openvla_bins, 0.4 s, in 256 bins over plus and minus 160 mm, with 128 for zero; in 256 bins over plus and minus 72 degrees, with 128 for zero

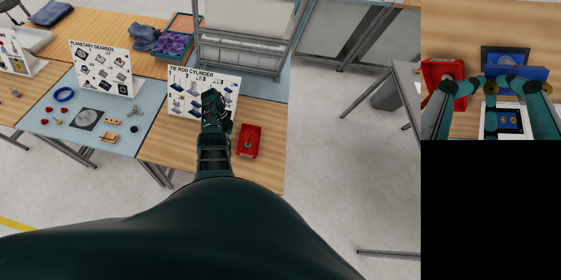R 55 -11 885, 0 50 87, -74 -58 34, 19, tips 0 -17 152, 15 9 152, -16 10 152. Base. Camera 1720, 0 -50 -87

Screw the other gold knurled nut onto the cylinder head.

128 128 128 128 128 128 49 128 109 135 148 140 138 106 141 139 128 128 128
